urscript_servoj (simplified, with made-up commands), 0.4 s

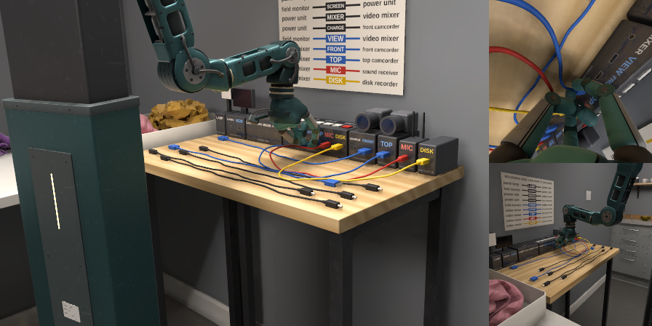R joints 21 8 92 -1 -105 -8, 471 -140 35, 55 -13 -82, 80 -19 57, 18, tips 0 29 104, 10 6 152, -10 6 152. Torso joints 773. Base. Camera -724 -786 355, 79 55 -26, 56 -83 -5
servoj([0.3643, 0.1373, 1.6061, -0.0151, -1.8404, -0.1327])
rq_move(223)
set_thumb([0.000, 0.029, 0.104])
set_index([0.010, 0.006, 0.152])
set_middle([-0.010, 0.006, 0.152])
set_torso([0.773])
set_base([0.000, 0.000, 0.0000])

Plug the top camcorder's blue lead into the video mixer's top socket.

servoj([0.3596, 0.1667, 1.5734, -0.0128, -1.8297, -0.1187])
rq_move(217)
set_thumb([0.000, 0.029, 0.105])
set_index([0.012, 0.007, 0.154])
set_middle([-0.012, 0.007, 0.153])
